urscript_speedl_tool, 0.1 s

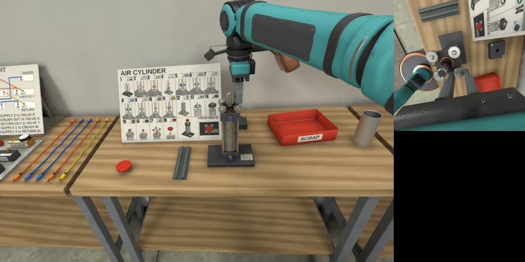R 102 314 641, 0 100 0, 4 0 100, 23. Base. Camera 539, -5 56 83, 100 9 0

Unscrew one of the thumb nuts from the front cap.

speedl(in_tool([0.004, 0.009, 0.000, 0.01, 0.01, -2.09]), a=5)
rq_move(213)
set_base([0.000, 0.000, 0.00])
